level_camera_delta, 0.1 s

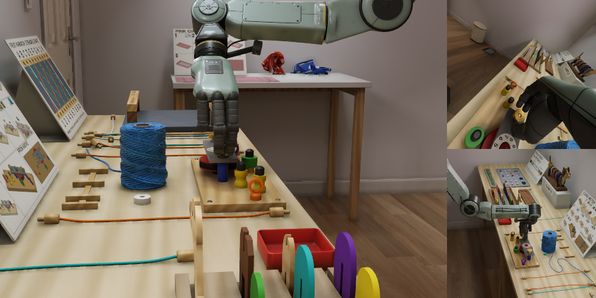R 1 227 1104, 0 100 0, 7 0 -100, 36, tips 19 28 148, 31 83 150, 8 84 150, -13 48 80. Camera 318, 0 21 98, 100 -1 0

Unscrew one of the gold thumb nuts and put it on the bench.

R501500500500542500501t500500500i500500500r500500500
